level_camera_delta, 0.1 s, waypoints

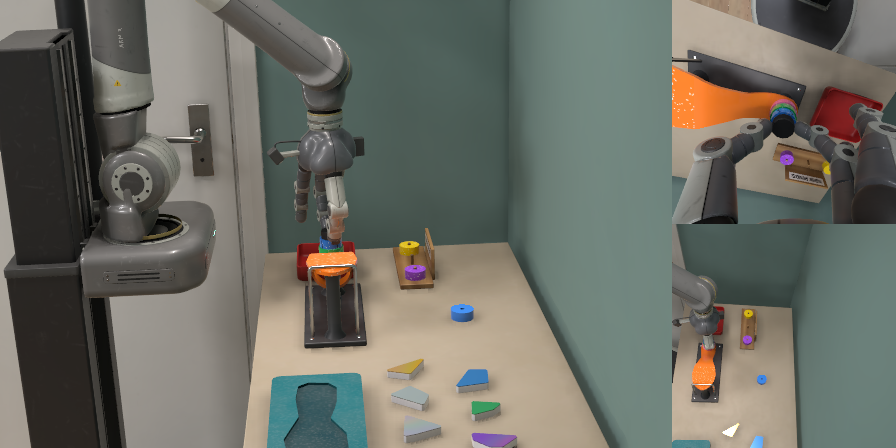R -37 621 1837, 0 100 0, -26 0 97, 28, tips 0 -28 176, 30 94 177, 0 24 178, -30 94 177. Camera 755, -1 32 95, 100 4 0

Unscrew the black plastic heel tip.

R500499500500485500486t500507497i500500500m500488496r500500500
